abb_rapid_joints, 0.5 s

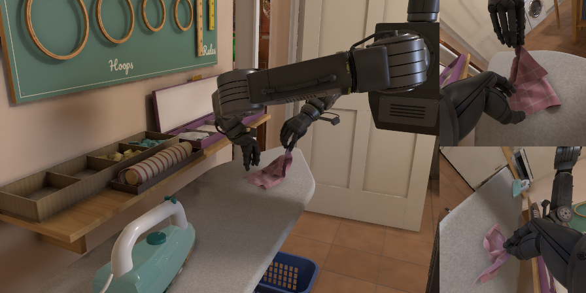R joints 77 66 -111 133 35 -25 5, 392 -124 986, 39 6 -92, 15 98 13, 0, tips 11 37 104, 22 40 105, 2 40 106, -10 38 102, -23 40 92. L joints 78 21 -106 79 116 -43 -48, 480 -26 940, -11 1 -99, 3 100 0, 40, tips 13 -13 104, 18 -66 105, 3 -66 105, -11 -66 103, -23 -68 92. Torso joints 835. Base. Camera -9 1013 1366, 48 -82 -30, -86 -50 0
T_ROB_R: MoveAbsJ [77.0,66.4,-111.1,132.8,35.3,-24.6,4.7], vmax, fine, tool0;
T_ROB_R: g_MoveTo 0.0;
T_ROB_R: Set_thumb [11.3,37.2,103.5];
T_ROB_R: Set_index [22.1,39.6,104.7];
T_ROB_R: Set_middle [1.6,40.1,106.2];
T_ROB_R: Set_ring [-10.3,38.3,102.1];
T_ROB_R: Set_little [-23.2,39.9,91.9];
T_ROB_L: MoveAbsJ [78.1,20.6,-106.0,79.0,116.0,-42.6,-48.4], vmax, fine, tool0;
T_ROB_L: g_MoveTo 40.0;
T_ROB_L: Set_thumb [12.6,-13.2,104.4];
T_ROB_L: Set_index [17.9,-65.6,105.2];
T_ROB_L: Set_middle [3.4,-65.9,105.2];
T_ROB_L: Set_ring [-11.0,-66.2,102.6];
T_ROB_L: Set_little [-22.9,-68.0,92.1];
Set_torso [834.7];
Set_base [0.0,0.0,0.0];

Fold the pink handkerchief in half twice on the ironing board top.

T_ROB_R: MoveAbsJ [77.0,66.4,-111.1,132.7,35.3,-24.6,4.7], vmax, fine, tool0;
T_ROB_R: Set_thumb [15.0,55.0,95.3];
T_ROB_R: Set_index [17.0,30.5,100.6];
T_ROB_R: Set_middle [3.9,32.3,101.9];
T_ROB_R: Set_ring [-10.3,39.1,102.1];
T_ROB_R: Set_little [-23.1,40.6,91.9];
T_ROB_L: MoveAbsJ [83.5,25.0,-115.1,91.5,104.5,-27.9,-23.0], vmax, fine, tool0;
T_ROB_L: g_MoveTo 38.2;
T_ROB_L: Set_thumb [12.2,-13.3,104.4];
T_ROB_L: Set_index [17.9,-64.5,105.2];
T_ROB_L: Set_middle [3.4,-64.9,105.2];
T_ROB_L: Set_ring [-11.0,-65.2,102.6];
T_ROB_L: Set_little [-22.9,-67.0,92.1];
Set_base [-0.1,-0.1,0.0];
